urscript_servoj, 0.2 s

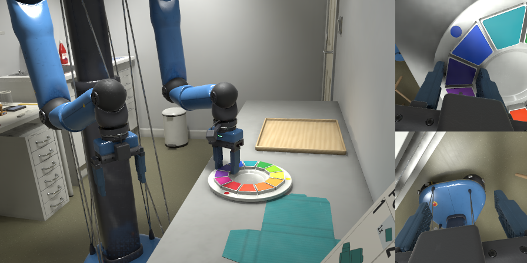R joints -12 4 110 0 -113 12, 438 -142 87, 0 0 -100, 0 -100 0, 94. L joints -4 0 103 0 -103 110, 434 189 29, 0 0 -100, 96 27 0, 49. Torso joints 735. Camera 1193 -393 474, -80 51 -32, 55 83 -6
servoj([-0.2022, 0.0615, 1.9143, 0.0008, -1.9752, 0.2036]) # right
rq_move(0) # right
servoj([-0.0769, -0.0003, 1.7982, -0.0008, -1.7982, 1.9207]) # left
rq_move(121) # left
set_torso([0.735])

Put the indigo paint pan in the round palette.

servoj([-0.0753, -0.0016, 1.8052, -0.0008, -1.8037, 1.9189]) # left
